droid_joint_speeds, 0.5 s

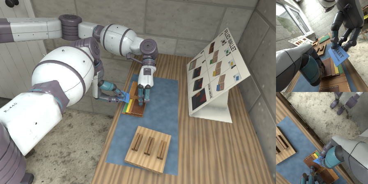R joints 132 15 -96 100 -104 81 80, 765 128 75, 82 11 -56, -56 -6 -83, 0, tips 18 51 152, 31 63 154, 6 70 155. L joints 114 41 -80 68 135 -68 -74, 863 145 30, -3 -34 -94, -2 94 -34, 0, tips 30 -54 100, 26 -59 153, 8 -54 94. Torso joints 280. Base. Camera 817 -442 632, 3 74 -67, 100 1 5

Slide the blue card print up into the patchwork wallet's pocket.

[-0.09, 0.00, -0.03, 0.00, -0.16, -0.07, 0.26, 1.00, 0.003, 0.002, 0.002, 0.000, 0.000, 0.000, 0.000, 0.000, 0.000, 0.00, 0.00, 0.00, 0.00, 0.00, 0.00, 0.00, 1.00, 0.000, 0.000, 0.000, 0.000, 0.000, 0.002, 0.000, 0.000, 0.000, 0.000, 0.000, 0.000, 0.000]
